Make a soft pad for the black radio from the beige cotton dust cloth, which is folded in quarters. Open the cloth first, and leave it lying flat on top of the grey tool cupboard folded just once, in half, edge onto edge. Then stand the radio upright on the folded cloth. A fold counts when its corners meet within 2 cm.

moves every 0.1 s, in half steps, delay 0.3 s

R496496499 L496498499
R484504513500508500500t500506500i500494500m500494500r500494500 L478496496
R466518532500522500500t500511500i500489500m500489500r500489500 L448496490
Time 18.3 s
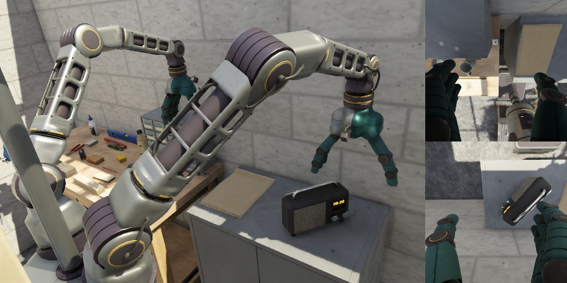C526 R600655482500600500422500562202t500381732i537616735m500616735r463616735e520539409 L451649615500600500578500438202t500620732i537383734m500383734r463383734e386532529

R450526547500532500500t500511500i500489500m500489500r500489500 L423496489
R446528550498534499500t500509499i500490499m500490499r500490499 L414498488
R448526551501532498500t500507499i500489499m500489499r500489499 L418496485
R451528549501532498500t500506500i500491500m500491500r500491500 L422496485
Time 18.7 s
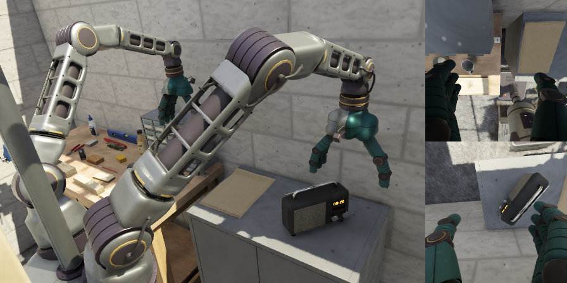C526 R595659487499600500431500572186t500391732i537605735m500605735r463605735e519538413 L443649614500600500578501437202t500620732i537383734m500383734r463383734e380528526

R451528548500532500500t500507500i500495500m500495500r500495500 L422496485
R451528549500532500500t500503500i500499500m500499500r500499500 L422496487
R451530549502532501500t500503501i500495500m500495500r500495500 L422496487
R449530549502532501500t500499500i500499500m500499500r500499500 L422496487
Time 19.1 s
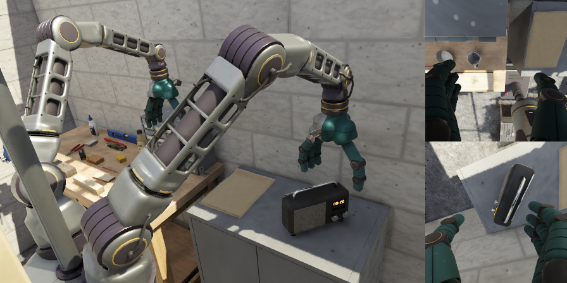C526 R585666497500600500451501587167t500399732i537594735m500594735r463594735e516538420 L427649611501600501578500437202t500620732i537383734m500383734r463383734e369522522

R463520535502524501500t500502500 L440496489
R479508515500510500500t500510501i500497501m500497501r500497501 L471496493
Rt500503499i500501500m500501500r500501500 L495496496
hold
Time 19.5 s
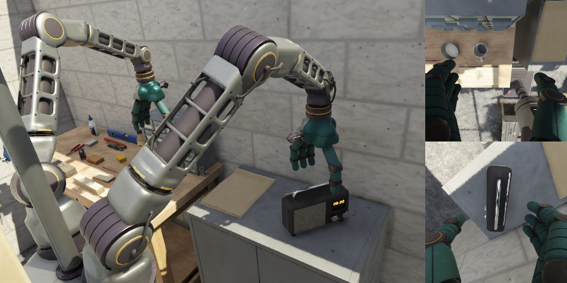C526 R576672507500600499472501596163t500401733i537592735m500592735r463592735e514539427 L412649609501600501578500437202t500620732i537383734m500383734r463383734e360518518

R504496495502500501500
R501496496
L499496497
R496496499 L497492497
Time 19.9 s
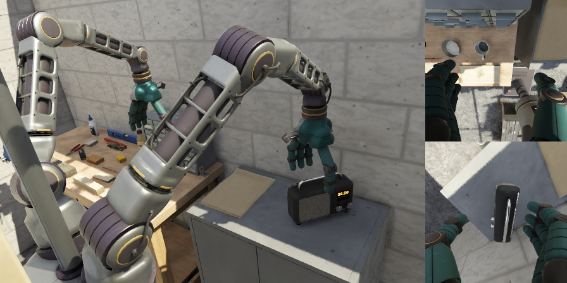C526 R576673508500600499472501596160t500405732i537593735m500593735r463593735e514539427 L412649609500600500578500438202t500620732i537383734m500383734r463383734e360519518

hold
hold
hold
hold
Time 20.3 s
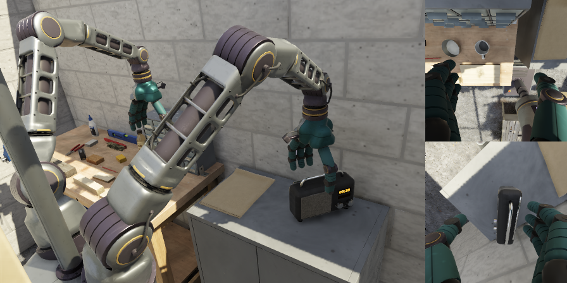C526 R575672508500600500473500596160t500404732i537593735m500593735r463593735e514539427 L411649609500600500578500438202t500620732i537383734m500383734r463383734e360518518

R524500527t500506500i500495500m500495500r500495500
R547502555500502500500t500511500i500489500m500489500r500489500
R560506571500504500500t500511500i500488500m500488500r500488500
R557512567t500508500i500488500m500488500r500488500
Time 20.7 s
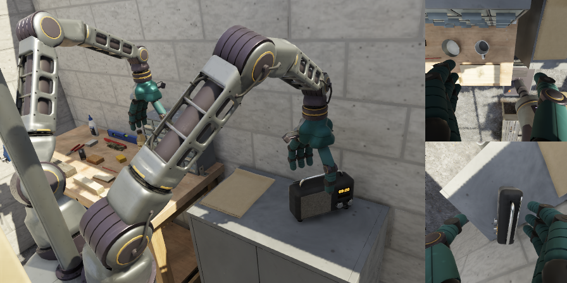C526 R577672509500600500473500596158t500405732i537592735m500592735r463592735e515540429 L411649608500600500578500438202t500620732i537383734m500383734r463383734e360518518

R541532548501502498500t500506500i500488500m500488500r500488500
R521556528t500505500i500488500m500488500r500488500
R507572509t500507500i500495500m500495500r500495500
R502572501t500509500i500495500m500495500r500495500 L500496496
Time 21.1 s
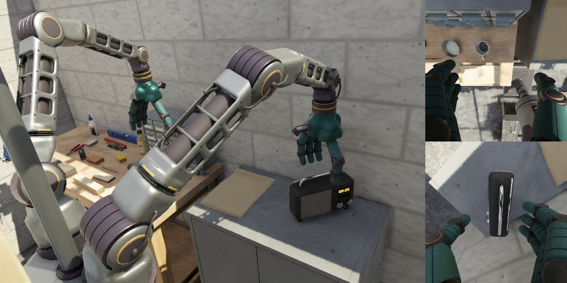C526 R588676523498600499475501597132t500416732i537576734m500576734r463576734e520556442 L412649609500600500578500437202t500620732i537383734m500383734r463383734e360518518

R499568497t500510500i500496500m500496500r500496500
R497566497t500499500i500499500m500499500r500499500
R498562499t500505500i500495500m500495500r500495500
R499558497t500502500i500499500m500499500r500499500
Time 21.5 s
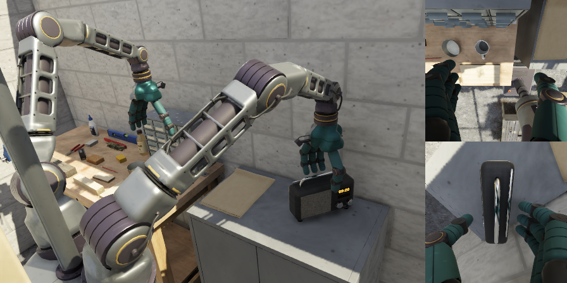C526 R590691524499600499475501597115t500425732i537568734m500568734r463568734e523563445 L412649608500600500578500438202t500620732i537383734m500383734r463383734e360518518

R499536497t500505500i500499500m500499500r500499500 L497496497
Ri500499500m500499500r500499500 L497496497
Rt500509500i500496500m500496500r500496500
Rt500501500i500500501m500500501r500500501
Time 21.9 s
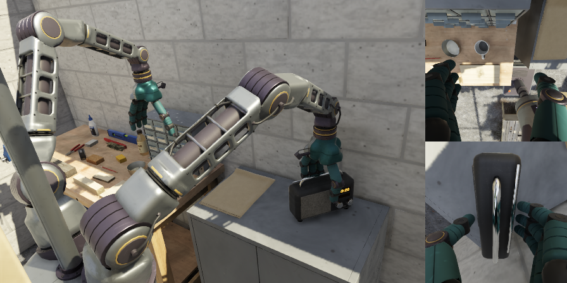C526 R590703524499600499475501597110t500428732i537566735m500566735r463566735e525569447 L412649609500600500578500438202t500620732i537383734m500383734r463383734e360518518

Rt500501500i500502500m500502500r500502500
R499498497
Rt500506500i500493499m500493499r500493499
Rt500512500i500488500m500488500r500488500
